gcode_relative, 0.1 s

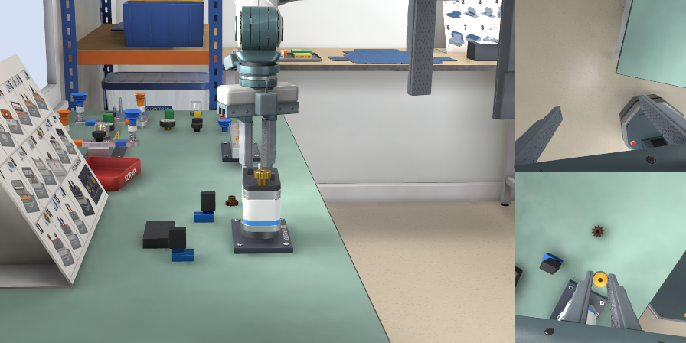R 582 -187 61, 0 0 -100, -100 0 0, 23. L 622 403 307, 0 0 -100, 0 -100 0, 128. Base. Camera 1125 1062 439, -39 -89 -26, -92 40 1

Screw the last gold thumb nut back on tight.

T1 G91 G1 X0.3 Y3.0 Z10.7 A0.1 B0.0 C10.6 S17.5
